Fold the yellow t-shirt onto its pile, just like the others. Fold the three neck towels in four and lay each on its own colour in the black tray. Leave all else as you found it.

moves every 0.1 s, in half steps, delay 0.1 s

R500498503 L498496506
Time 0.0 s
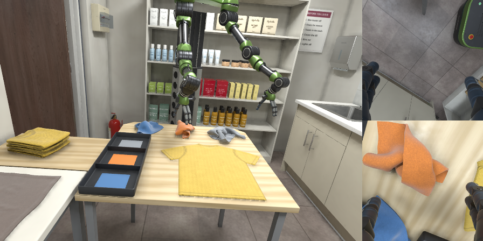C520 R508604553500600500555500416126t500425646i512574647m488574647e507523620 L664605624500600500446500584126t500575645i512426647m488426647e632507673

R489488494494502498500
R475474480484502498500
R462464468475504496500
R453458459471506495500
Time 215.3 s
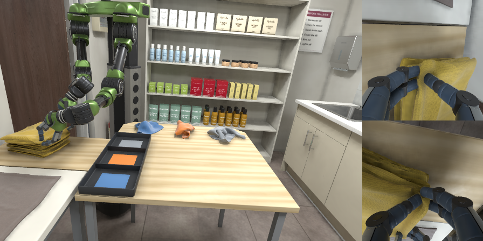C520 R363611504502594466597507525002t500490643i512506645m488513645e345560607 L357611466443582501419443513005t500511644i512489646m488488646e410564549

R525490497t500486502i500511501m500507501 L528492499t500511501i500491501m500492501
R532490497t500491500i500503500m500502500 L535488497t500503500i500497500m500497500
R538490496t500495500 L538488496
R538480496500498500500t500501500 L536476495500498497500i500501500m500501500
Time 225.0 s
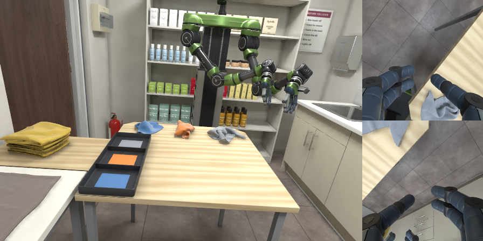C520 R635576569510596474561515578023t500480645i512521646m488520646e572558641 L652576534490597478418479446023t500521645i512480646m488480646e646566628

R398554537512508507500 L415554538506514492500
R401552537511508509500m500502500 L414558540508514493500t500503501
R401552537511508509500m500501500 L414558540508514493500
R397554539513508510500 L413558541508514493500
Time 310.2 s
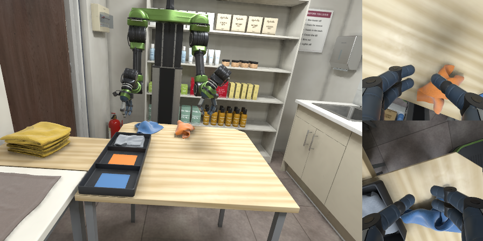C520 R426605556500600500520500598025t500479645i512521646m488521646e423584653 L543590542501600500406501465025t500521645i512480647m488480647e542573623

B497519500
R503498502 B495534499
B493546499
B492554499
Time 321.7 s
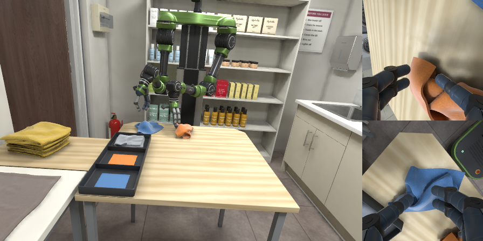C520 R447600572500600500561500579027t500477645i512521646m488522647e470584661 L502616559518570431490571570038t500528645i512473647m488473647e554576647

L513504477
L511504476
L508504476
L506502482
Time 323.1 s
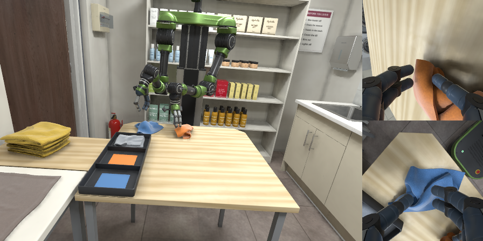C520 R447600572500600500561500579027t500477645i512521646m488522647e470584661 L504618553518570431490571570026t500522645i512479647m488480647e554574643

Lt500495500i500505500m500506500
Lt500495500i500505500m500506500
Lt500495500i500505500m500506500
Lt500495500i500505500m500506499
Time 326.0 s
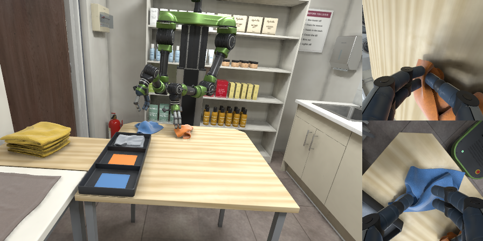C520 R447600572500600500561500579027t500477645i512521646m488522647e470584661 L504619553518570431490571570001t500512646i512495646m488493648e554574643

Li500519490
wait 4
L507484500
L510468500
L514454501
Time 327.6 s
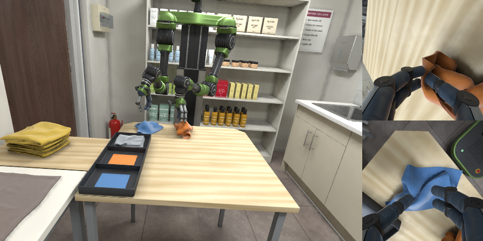C520 R450600573500600499562501579027t500477645i512521646m488522647e470584663 L511608552519577439464564568000t500512646i512495646m488493648e557575641

R523498510500502500500 L532480494510464530500
R521500509500502500500 L532480494510464530500
R518500509 L532480494510464530500
R518502509500502500500 L532480494508464529500
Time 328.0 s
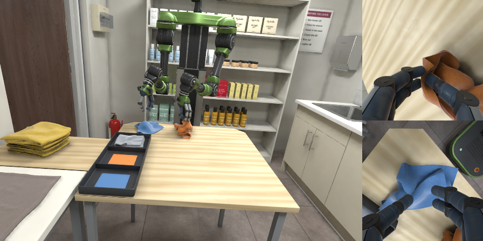C520 R453600574500600500563500578027t500477645i512521646m488522647e471584664 L516605551518582446442553562000t500512646i512496646m488493648e560575640

R517502511 L532480497508464529500
R520502510500502500500 L532478494507464530500
R521502511500502500500 L533480493508464529500
R530502510500502500500 L536490490509462525500
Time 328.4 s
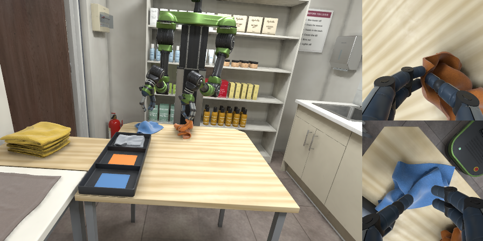C520 R455600575500600500563500577027t500477645i512521646m488522647e471584666 L520602550514587453424540551000t500512646i512496646m488494648e563576640

R539502512500504500500 L540504488511460521500
R544504511 L540514488511460519500
R549506512500504500500 L541520489512458517500
R549506512 L540522491513458515500
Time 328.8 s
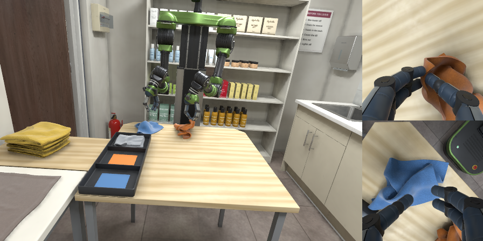C520 R461601577500600500565501576027t500477645i512521646m488522647e472584667 L526603548513591461411527535000t500512646i512496646m488494647e566576639

R549506512 L539522492513458515500
R547504511500504500500 L539522492513458515500
R547506511 L537522491512458517500t500473485
R546506513 L537522491512458517500
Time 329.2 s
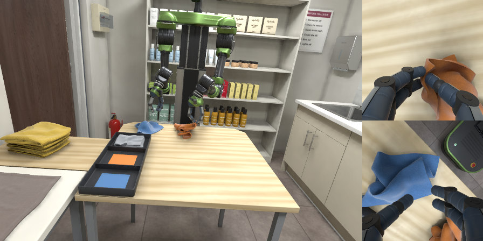C520 R468602578500600500566501575027t500477645i512521646m488522647e473585669 L532606547513595471403518516000t500511646i512496646m488495647e569576638

R546506513500504500500 L539524492513458515500
R547508514 L540524491513458515500
R549508515 L540524491513458515500
R549510515501502498500 L539524489513458515500
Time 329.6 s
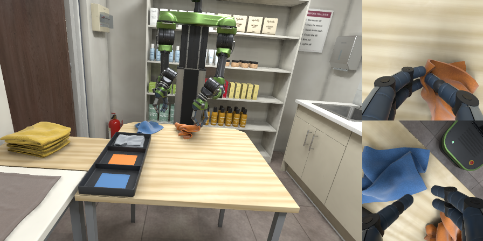C520 R476603580499600500567501574027t500477645i512521646m488522647e473585670 L538610545510598481401509494000t500511646i512496646m488495647e572576638

R549508515501504498500 L537522491513458515500
R549506515 L537522491513458515500
R546504513 L536520490512460514500
R533502510500502500500 L528516494507470510500
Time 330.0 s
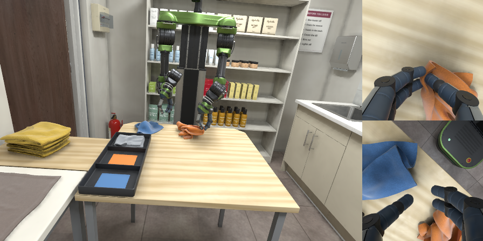C520 R483605582500600500569500573027t500477645i512521646m488522647e473585671 L544614544505599490404502472000t500511646i512496646m488495647e574576638

hold
R508500503
hold
hold
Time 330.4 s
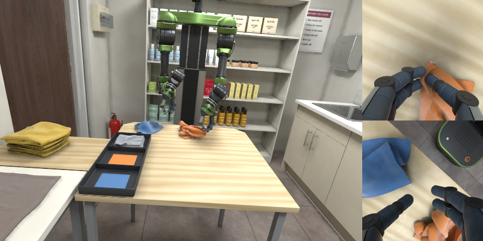C520 R486605583500600500569500572027t500477645i512521646m488522647e474585671 L546616543502600493407499462000t500511646i512497646m488495647e576577638

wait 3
R532506504500506500500t500501500i500499500m500499500
R562512505500510500500t500503499i500498499m500497499
R589516506500514500500t500499500i500501500m500499500
R600518504500514500500t500503499i500498499m500498499
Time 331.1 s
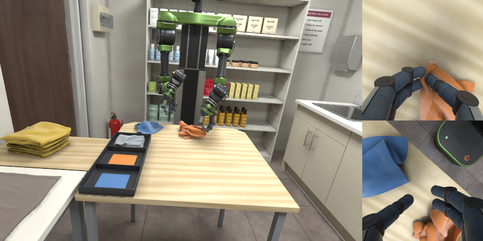C520 R490606583500600500571500571025t500478645i512521646m488521646e474585670 L546616543502600493407499462000t500511646i512497646m488495647e576577638

R605518505500516500500t500506498i500496499m500496499
R606518506498516499500t500508498i500494499m500494499
R605520508498516499500
R601522510498516499500t500495502i500503501m500503501
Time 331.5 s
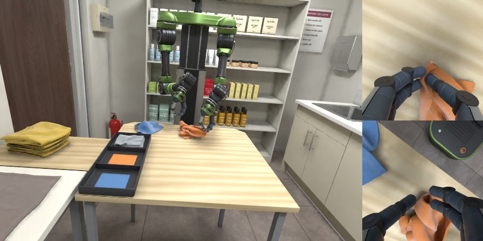C520 R506609583499600500576501565017t500483643i512517645m488517645e478584665 L547616543502600493407499462000t500511646i512497646m488495647e576577638

R590528511500516500500
R575536510501514498500
R568542507501514498500
R558544507501512498500
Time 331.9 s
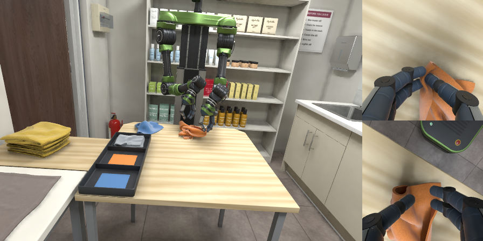C520 R520613585499600499581501558023t500479645i512520646m488519646e484583660 L547616543502600493407499462000t500511646i512497646m488495647e576577638

R543542503
R523542503
R509538502
R502538501
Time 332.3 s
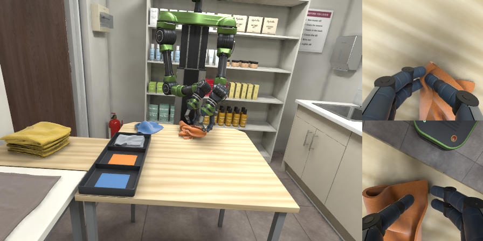C520 R528620585500600500584500554024t500479645i512520646m488520646e487582658 L547616543502600493407499462000t500511646i512497646m488495647e576577638

R499536502
R499532502
R498522503
hold
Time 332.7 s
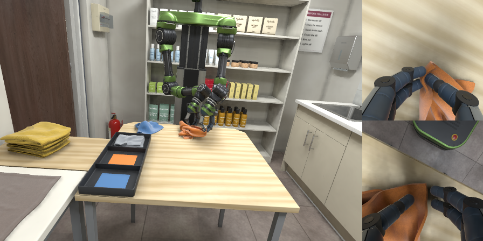C520 R528626585500600500584500554024t500479645i512520646m488520646e487582659 L547616543502600493407499462000t500511646i512497646m488495647e576577638

hold
hold
hold
R498500499t500503500i500498500m500497500
R498500496t500504500i500496500m500496500
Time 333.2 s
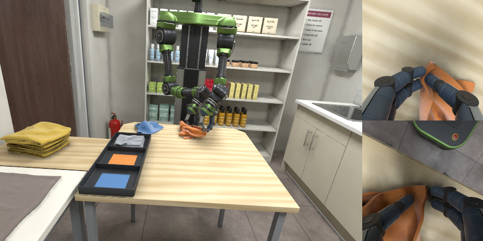C520 R528628585500600500584500554024t500479645i512520646m488520646e486582659 L547616543502600493407499462000t500511646i512497646m488495647e576577638

R496500492t500504500m500495500
R496500492t500504500i500496500m500495500
R493500492t500504500i500496500m500495500
R492500494t500504500i500496500m500495500
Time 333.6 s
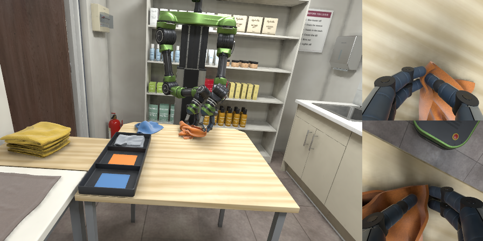C520 R527628584500600500584500554014t500484645i512516646m488514646e486582659 L547616543502600493407499462000t500511646i512497646m488495647e576577638

Rt500504500i500496500m500495500
Rt500504500i500496500m500495500
Rt500503501i500496500m500495500
Rt500503501i500496500m500495500
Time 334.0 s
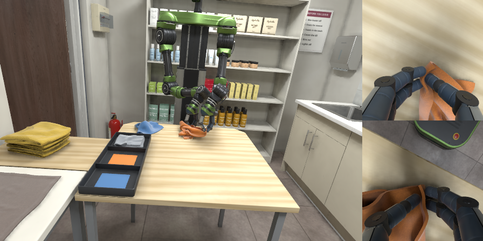C520 R527628583500600500584500554004t500489645i512511646m488509647e486582658 L547616543502600493407499462000t500511646i512497646m488495647e576577638

Rt500504500i500496500m500495500
Rt500506500i500495500m500494500
Rt500501499i500494500m500493499
Ri500493499m500496498
Ri500492499
Ri500494499m500496498
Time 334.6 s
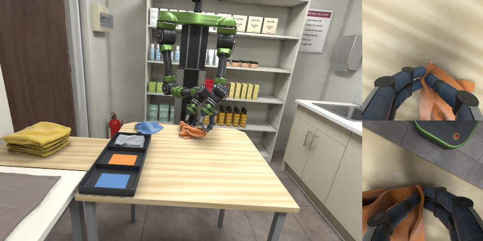C520 R527627583500600500584500554001t500488646i512508648m488506648e486582658 L547616543502600493407499462000t500511646i512497646m488495647e576577638

R499500502t500509497i500494497m500492497
R497500500t500517492i500488493m500485493
Rt500525487i500482490m500479490
Rt500527485i500480489m500477488
hold
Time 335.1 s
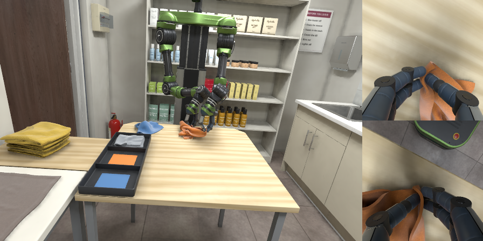C520 R526627583500600500584500554000t500489646i512505647m488505647e486582658 L547616543502600493407499462000t500511646i512497646m488495647e576577638

hold
R496482499500496500500 L502494501502496501500
R492464497500494500500 L504492498502494501500
R490446497500490500500 L507488498502492501500
R487440497500488500500 L508488499502492501500
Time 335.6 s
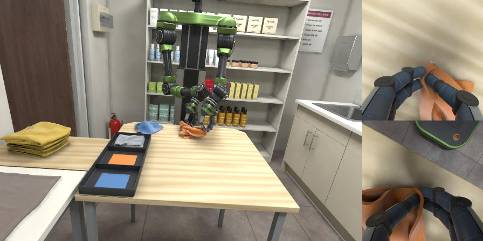C520 R526625583500600500583500555000t500489646i512505646m488505647e486582658 L547615543502600493408499461000t500511646i512497646m488495647e576577638

R484438498500488500500 L508488499502492501500
R481438495499486502500 L507486498502490501500
R478438486497482500500 L506472495502486501500
R474438475494478501500 L507458490499482502500
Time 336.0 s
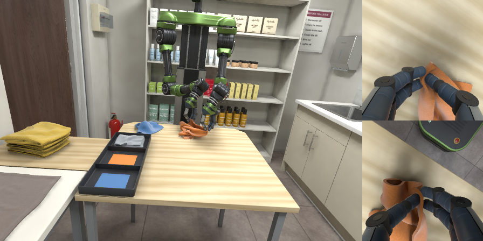C520 R523615582500600500579500561000t500489646i512505646m488505647e486582658 L548614542502600494410499456000t500511646i512497646m488495647e576576637

R472436464493474502500 L509444489496478502500
R472434458492472501500 L509440489496476502500
R470434457492472501500 L509438489495476504500
R469434456492472501500 L507438490496476502500
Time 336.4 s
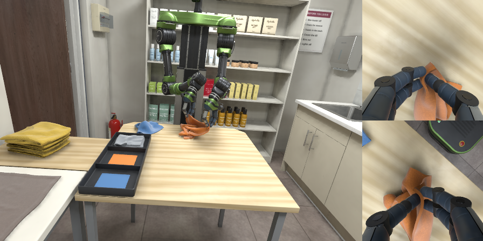C520 R519605576500600497570503571000t500489645i512505646m488505647e486582657 L549606541501600493416497446000t500511646i512497646m488495647e576576636

R470436454492472501500 L506436489496476502500
R471438452490472503500 L503436490496476502500
R472438451490472503500 L503438490495476504500
R475438450490472503500 L503438487495476504500
